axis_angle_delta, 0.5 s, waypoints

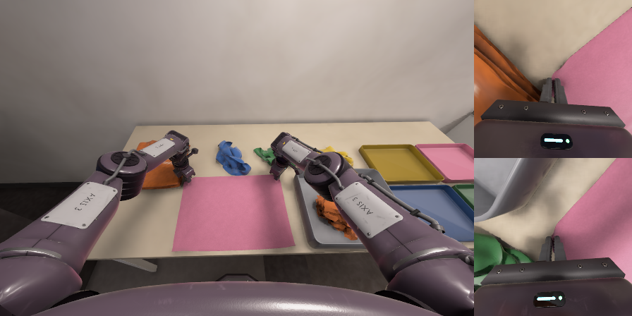R 619 -209 14, 0 1 -100, -73 69 0, 5. L 605 252 14, 0 -1 -100, -68 -73 0, 5. Base. Head 0 50. Camera 131 1 756, 64 0 -77, 0 -100 0

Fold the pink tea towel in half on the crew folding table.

right position: -0.4 0.1 -0.6; rotation: -0.80 0.60 0.03 0.6; gripper: 0.8
left position: -0.3 -0.2 -0.4; rotation: 0.86 0.48 -0.20 0.6; gripper: 0.7
base: 0.0 -0.1 0.0
